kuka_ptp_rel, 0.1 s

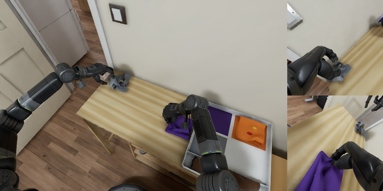R joints 65 12 -58 52 83 -78 -65, 558 -36 857, 0 -7 -100, -7 100 -7, 0, tips 14 39 126, 25 50 125, 6 53 126, -10 40 61, -21 39 55. L joints 44 61 -34 94 76 -46 -2, 572 333 993, 29 -20 -94, -88 34 -34, 33, tips 15 -23 124, 24 -71 125, 6 -71 125, -10 -40 66, -21 -39 59. Torso joints 312. Base. Camera 182 -123 1613, 50 31 -81, 47 -88 -5

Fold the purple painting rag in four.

R: PTP_REL {A1 -0.03, A2 0.19, A3 0.08, A4 -0.01, A5 0.06, A6 -0.08, A7 -0.21}
R: SET_thumb({thumb_x -0.1, thumb_y -6.8, thumb_z 1.8})
R: SET_index({index_x 1.3, index_y 6.3, index_z 2.4})
R: SET_middle({middle_x 0.5, middle_y 5.9, middle_z 1.7})
L: GRIP(32.7)
